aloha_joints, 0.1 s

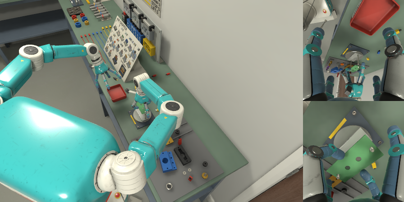R joints 73 24 -76 65 79 -78 96, 528 -100 97, 1 0 -100, 76 -65 0, 42, tips 0 -29 111, 79 0 120, 0 27 111, -79 0 120. L joints 81 37 -87 58 -57 65 61, 567 137 168, -8 -44 -90, 81 49 -32, 126, tips 0 73 123, 73 0 123, 0 -73 123, -73 0 123. Torso joints 579. Base. Camera -145 -409 1057, 59 22 -77, 39 -92 3
[1.406, 0.649, -1.519, 1.008, -0.997, 1.142, 1.059, 1.00, 0.000, 0.073, 0.123, 0.073, 0.000, 0.123, 0.000, -0.073, 0.123, -0.073, 0.000, 0.123, 1.270, 0.423, -1.335, 1.140, 1.380, -1.365, 1.668, 0.34, 0.000, -0.029, 0.111, 0.079, 0.000, 0.120, 0.000, 0.027, 0.111, -0.079, 0.000, 0.120, 0.579, 0.000, 0.000, 0.000]

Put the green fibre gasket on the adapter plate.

[1.406, 0.649, -1.519, 1.009, -0.997, 1.142, 1.059, 1.00, 0.000, 0.073, 0.123, 0.073, 0.000, 0.123, 0.000, -0.073, 0.123, -0.073, 0.000, 0.123, 1.255, 0.405, -1.340, 1.110, 1.370, -1.347, 1.654, 0.22, 0.000, -0.026, 0.110, 0.079, 0.000, 0.120, 0.000, 0.023, 0.109, -0.079, 0.000, 0.120, 0.579, 0.000, 0.000, 0.000]
